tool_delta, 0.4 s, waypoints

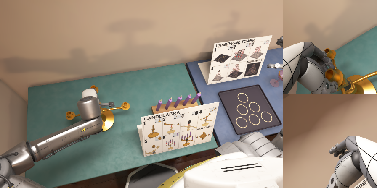R 596 564 494, -86 11 49, 44 -30 85, 104, tips 9 -10 133, 25 112 135, 7 113 135, -11 113 131. L -169 869 378, 2 100 -1, 33 -1 -94, 29, tips 15 -28 134, 25 -73 135, 7 -73 135, -11 -44 64. Base. Camera 1123, 6 89 45, 100 -7 0

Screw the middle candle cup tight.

R498501500 L502499500502499409492t501496500i500505500m500505501r500500507 B500500500
